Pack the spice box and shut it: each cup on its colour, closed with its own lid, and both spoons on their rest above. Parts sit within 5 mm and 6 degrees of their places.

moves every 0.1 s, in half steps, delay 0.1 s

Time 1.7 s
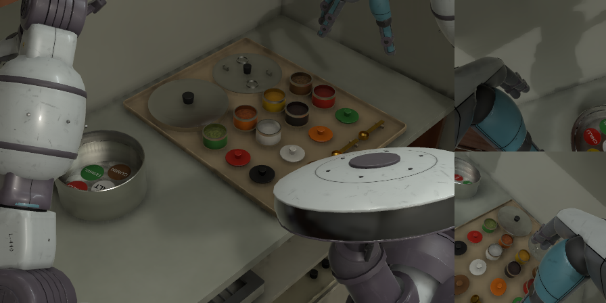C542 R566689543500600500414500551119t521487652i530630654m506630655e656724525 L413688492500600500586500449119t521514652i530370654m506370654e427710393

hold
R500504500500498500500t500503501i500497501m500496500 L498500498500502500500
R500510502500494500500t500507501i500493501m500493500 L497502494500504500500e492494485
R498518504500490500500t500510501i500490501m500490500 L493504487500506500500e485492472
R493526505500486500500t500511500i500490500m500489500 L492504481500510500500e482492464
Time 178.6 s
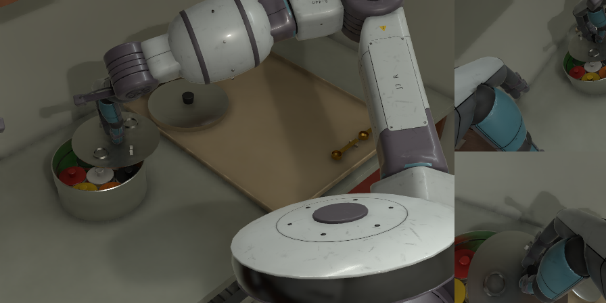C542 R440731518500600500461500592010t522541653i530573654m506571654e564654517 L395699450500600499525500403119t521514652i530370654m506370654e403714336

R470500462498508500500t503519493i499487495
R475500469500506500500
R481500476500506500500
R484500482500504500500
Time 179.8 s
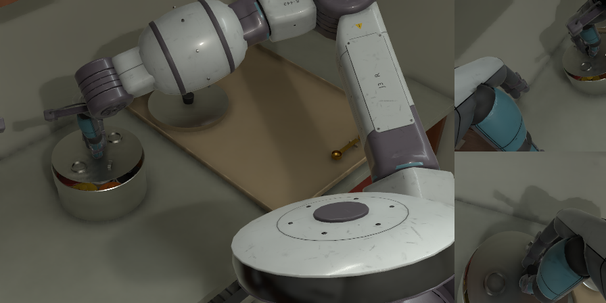C542 R432732509500600500467499594010t522542652i530573654m506571654e550650512 L395699450500600500525500403119t521514652i530370654m506370654e403713336

R502510500506500501500
R500512500
R500512500504500500500
R500510502
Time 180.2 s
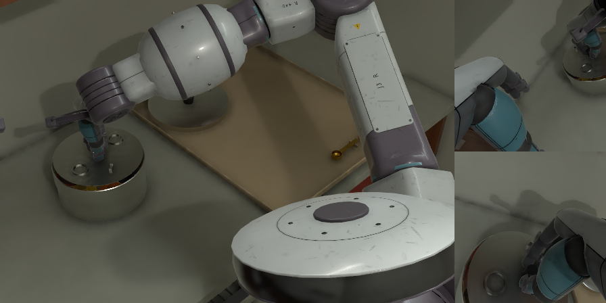C542 R433734509499600503467497594010t522542652i530573654m506571654e550650512 L395699450500600500525500403119t521514652i530370654m506370654e403713336

R500508502
hold
hold
hold
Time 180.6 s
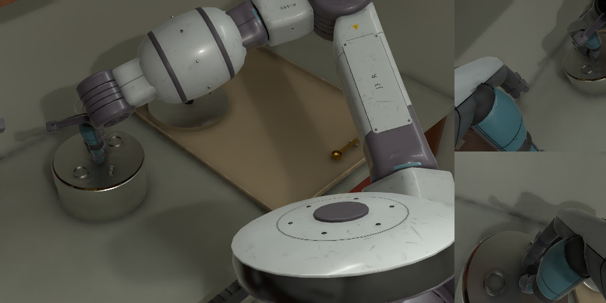C542 R433736510499600504467496594010t522542652i530573654m506571654e549650512 L395699450500600500525500403119t521514652i530370654m506370654e403713336

R502502498
R502504498
R502508498
R500512500
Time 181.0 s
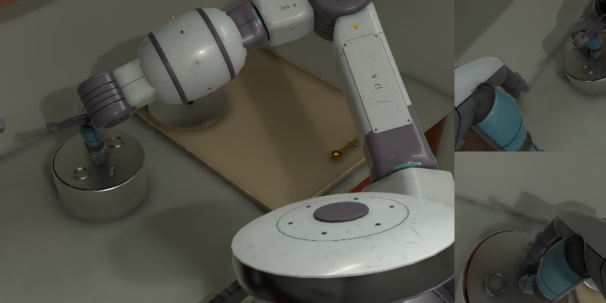C542 R433736509499600504467496594010t522542652i530573654m506571654e549650512 L395699450500600500525500403119t521514652i530370654m506370654e403713336

R500514500
R500516500
R500516500
R502516500
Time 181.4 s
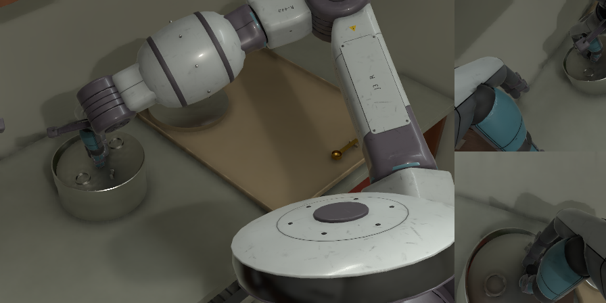C542 R433739509500600504467496594010t522542652i530573654m506570654e548651513 L395699450500600500525500403119t521514652i530370654m506370654e403713336

R502514502
R502512502
R502510500
R502508500
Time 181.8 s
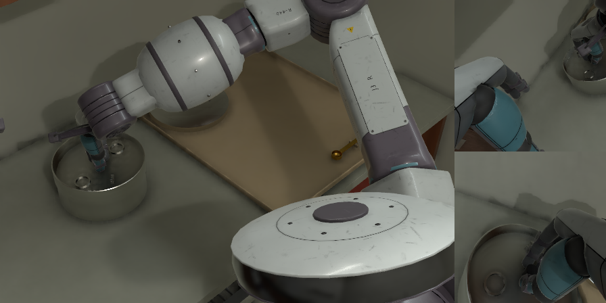C542 R433742509499600504467496594010t522542652i530574654m506570654e548652513 L395699450500600500525500403119t521514652i530370654m506370654e403713336

R502508500
R502508502
Rt502518495i499485495
hold
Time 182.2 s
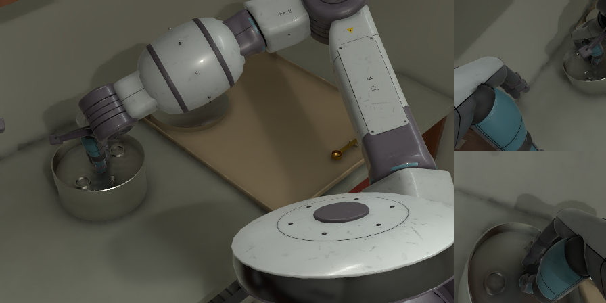C542 R433743509499600504467496594010t523542652i530574654m506570654e547653513 L395699450500600500525500403119t521514652i530370654m506370654e403713336

hold
R500504500e500508504
R500506500
hold
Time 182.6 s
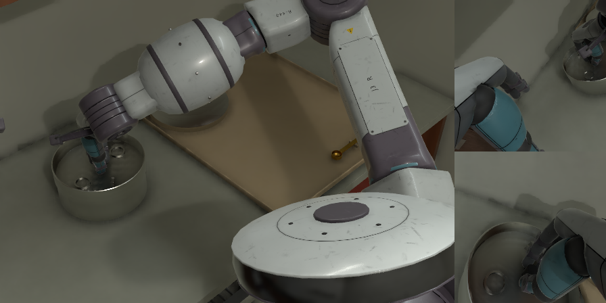C542 R433743509499600504467496594010t522542653i530574654m506570654e547653513 L395699450500600500525500403119t521514652i530370654m506370654e403713336

R500506500
hold
hold
Rt501509498i499492498m500498499
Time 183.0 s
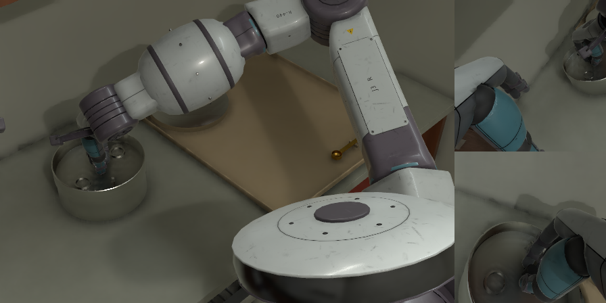C542 R433743509499600504467496594010t522542653i530574654m506570654e548654514 L395699450500600500525500403119t521514652i530370654m506370654e403713336

R500504500t500499500i500499500m500499500
R500502500i500501500m500501500
R500500500t500499500
R500498500t500499500i500501500m500501500
